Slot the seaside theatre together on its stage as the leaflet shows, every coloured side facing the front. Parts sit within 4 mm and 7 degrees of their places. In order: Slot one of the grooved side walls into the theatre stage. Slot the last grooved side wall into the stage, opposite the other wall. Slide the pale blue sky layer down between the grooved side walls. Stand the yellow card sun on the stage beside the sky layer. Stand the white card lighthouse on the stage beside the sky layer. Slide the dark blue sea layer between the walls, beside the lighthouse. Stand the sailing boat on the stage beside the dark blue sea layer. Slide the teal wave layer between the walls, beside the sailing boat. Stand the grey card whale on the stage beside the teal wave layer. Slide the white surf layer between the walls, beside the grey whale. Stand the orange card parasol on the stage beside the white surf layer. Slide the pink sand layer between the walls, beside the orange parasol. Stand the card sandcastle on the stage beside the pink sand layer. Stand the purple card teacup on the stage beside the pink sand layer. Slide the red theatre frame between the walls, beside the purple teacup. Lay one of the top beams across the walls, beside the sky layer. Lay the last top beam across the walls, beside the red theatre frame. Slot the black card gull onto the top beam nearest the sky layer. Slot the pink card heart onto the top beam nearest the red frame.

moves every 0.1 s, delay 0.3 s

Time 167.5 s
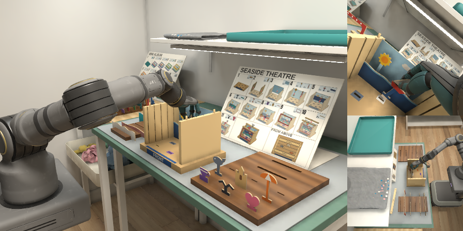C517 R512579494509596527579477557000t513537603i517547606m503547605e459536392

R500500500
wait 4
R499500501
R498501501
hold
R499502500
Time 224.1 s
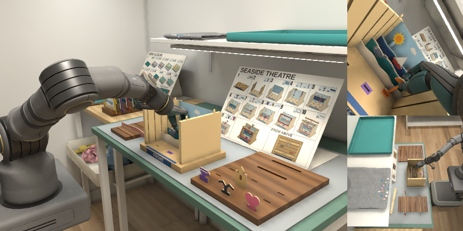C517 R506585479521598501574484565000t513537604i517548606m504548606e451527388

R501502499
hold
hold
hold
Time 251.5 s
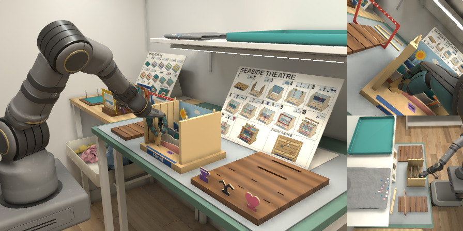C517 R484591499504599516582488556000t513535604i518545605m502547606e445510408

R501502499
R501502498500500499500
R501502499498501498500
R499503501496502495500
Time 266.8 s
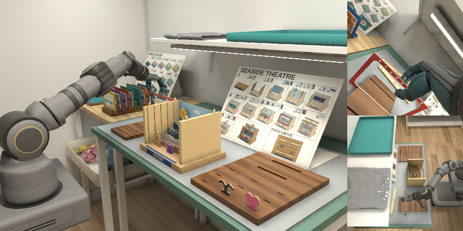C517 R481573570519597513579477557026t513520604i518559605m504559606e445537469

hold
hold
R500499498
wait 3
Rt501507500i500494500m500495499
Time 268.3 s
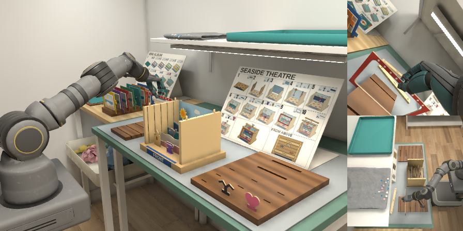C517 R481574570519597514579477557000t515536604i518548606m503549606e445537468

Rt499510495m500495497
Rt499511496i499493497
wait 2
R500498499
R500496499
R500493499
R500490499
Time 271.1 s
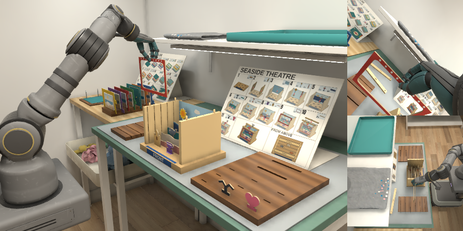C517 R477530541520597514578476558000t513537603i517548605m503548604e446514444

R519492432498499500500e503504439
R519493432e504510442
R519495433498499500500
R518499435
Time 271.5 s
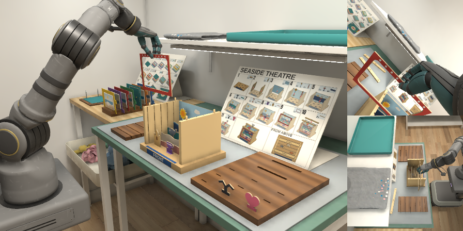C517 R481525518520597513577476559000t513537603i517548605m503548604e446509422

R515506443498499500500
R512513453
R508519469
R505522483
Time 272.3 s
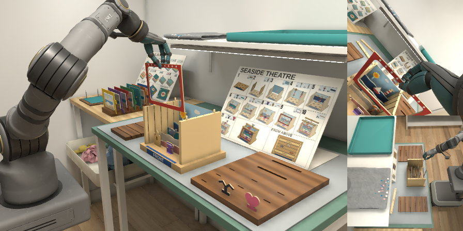C517 R489530484521597511576477561000t513537603i517548605m503548604e446519390

hold
hold
hold
hold
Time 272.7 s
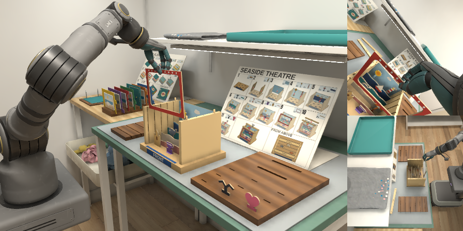C517 R489534484520597510576478561000t513537603i517548605m503548604e446521389

hold
hold
R501500500
R501500501
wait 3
R500500501499498501500
R500500501499498502500
R498501503499498502500
R497501505e504501504
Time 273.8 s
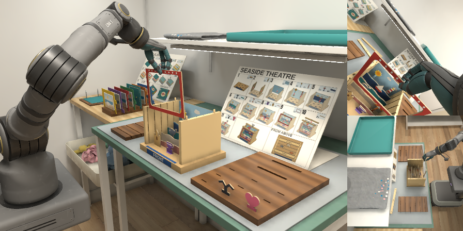C517 R489534484520597510576478561000t513537603i517548605m503548604e446521389

R496501504
R497500502
R498500500
R498500499
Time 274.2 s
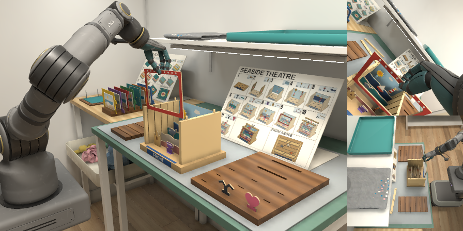C517 R489535485518598510575480563000t513537603i517548605m503548604e447521390

R498500499
R498500499
R498500501
R500500503
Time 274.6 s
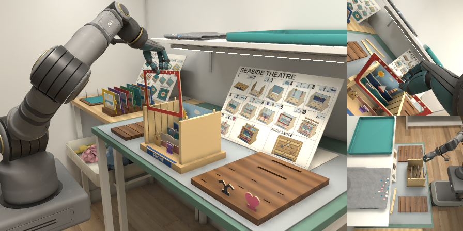C517 R488535486518598510575480563000t513537603i517548605m503548604e448521390

R501500504
R503501503501499501500
R504504499503499503500
R506506496505499504500
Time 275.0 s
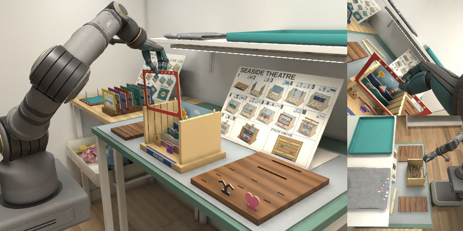C517 R487535486518598510575480563000t513537603i517548605m503548604e447521390

R506505494
R506503494
R504501495
hold
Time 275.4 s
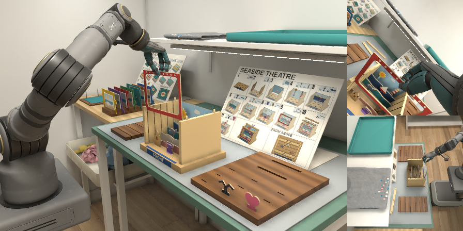C517 R488536486515598513575480563000t513537603i517548605m503548604e448522389

R500500498500501500500
R499500499500502500500
R499500499
hold
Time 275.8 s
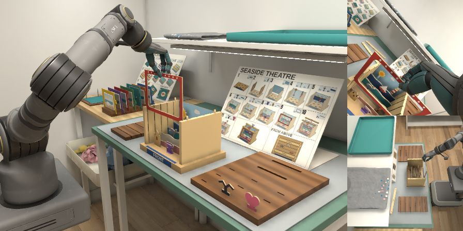C517 R489537484515598514575480563000t513537603i517548605m503548604e448524387

R500502500
R501504501
R501504501500499500500
hold
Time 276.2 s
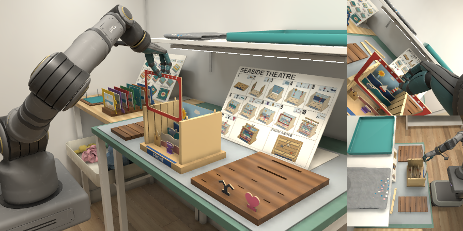C517 R489537484515598514576480561000t513537603i517548605m503548604e448524387

hold
hold
R501508500
R501517500
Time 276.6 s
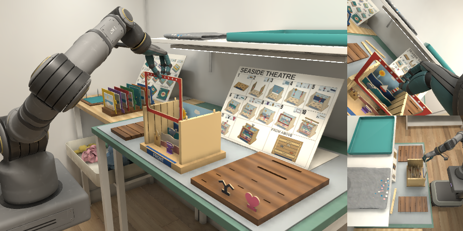C517 R489538484515598514576479562000t513537603i517548605m503548604e448524387

R501529499
R500537499
R500543500501500501500e502513490
R500545500e503513492
R501543500e503512493
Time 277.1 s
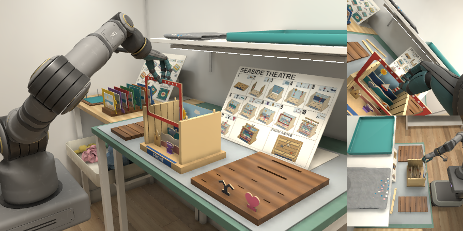C517 R489543484515598514576479562000t513537603i517548605m503548604e448525386

R500539500
R500532500
R500525500
R500517500
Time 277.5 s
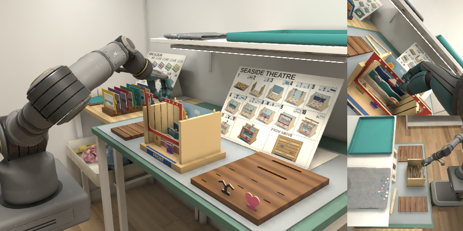C517 R489558484514598515576479562000t513537603i517548605m503548604e449529383

R501510500
R500506500
R501504500
hold
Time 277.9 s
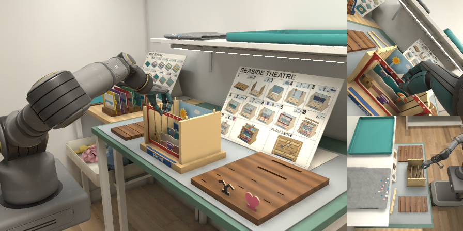C517 R489568484514598515576479562000t513537603i517548605m503548604e449531382

hold
Rt498494501i500503500m500504500
Rt497485502i500505500m500507500
Rt497483501i500506499m500509499
Ri500503500m500503500
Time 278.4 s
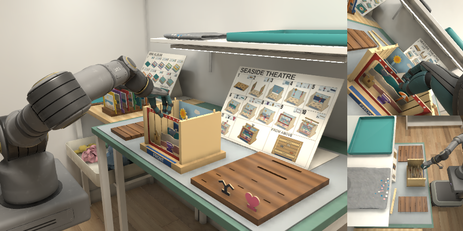C517 R489570484514598515576479562000t513537603i517548605m503548604e449531382

Rt499500500i500499500m500498501
Rt500506500i501497501m500495501
hold
Rt501505500
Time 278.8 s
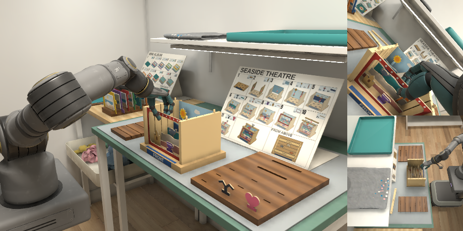C517 R489570484514598515576480562019t510522604i517553605m503555604e449531382

hold
hold
hold
R499489500
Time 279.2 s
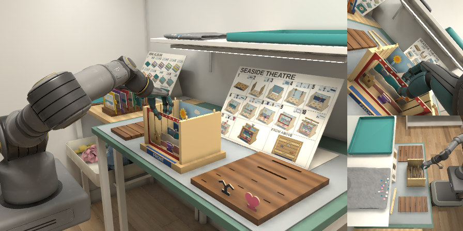C517 R489570484514598515576479562010t510528604i518551606m503551605e449531382

R498478499
R499471499
R499473499
R500481500
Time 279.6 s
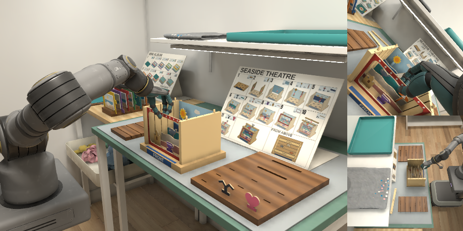C517 R489568484514598515576479562008t510529604i518550606m503550605e449531382

hold
R501497500
hold
hold
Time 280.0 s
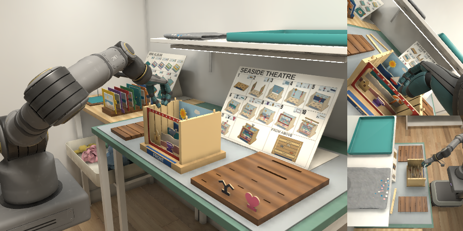C517 R488560484514598515576479562008t510529604i518550606m503550605e448529382

hold
B504505500
B510514500
B518525500
B525534500
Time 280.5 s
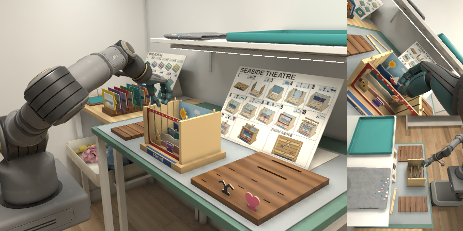C517 R489559483514598515576479562008t510529604i518550606m503550605e448529382

B530541500
B534547500
B537551500
B539553500
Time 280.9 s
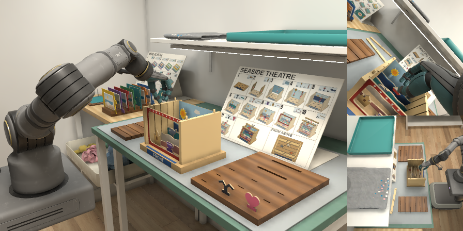C517 R489559498514598515576479562008t510529604i518550606m503550605e448529394

B539553499
B537550499
B533546500
B528540500
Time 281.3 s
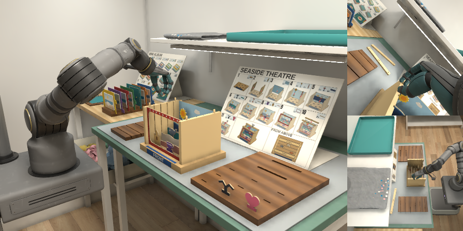C517 R489559525514598515576479562008t510529604i518550606m503550605e448529419

B523532500
B517522500
B509512500
hold
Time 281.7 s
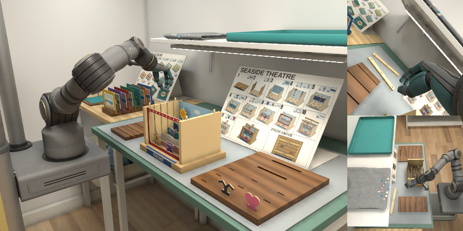C517 R489559548514598515576480562008t510529604i518550606m503550605e448529444

hold
hold
hold
hold
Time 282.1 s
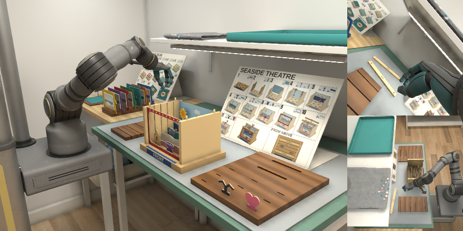C517 R489559553514598515576480562008t510529604i518550606m503550605e448529452

hold
Re495494500
Re486482501
Re478473503
Re473469506
Re472469508
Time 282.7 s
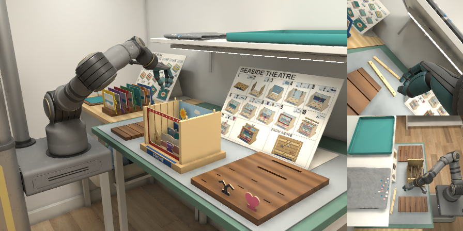C517 R489559553514598515576479562008t510529604i518550606m503550605e448529451

Re478477507
hold
hold
hold
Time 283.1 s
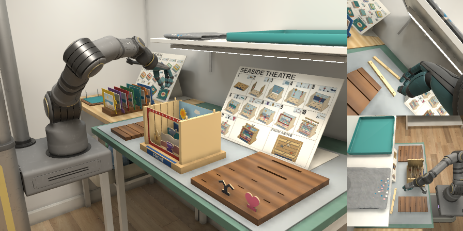C517 R489559553514598515576479562008t511529604i518550606m503550605e440519453

R505508507t502498500i500501499m500501500
R510517515500501500500t502493500i500507499m500506500
R515531523t502487500i500512500m500512500
R518541528t501488500i500512500m500512500
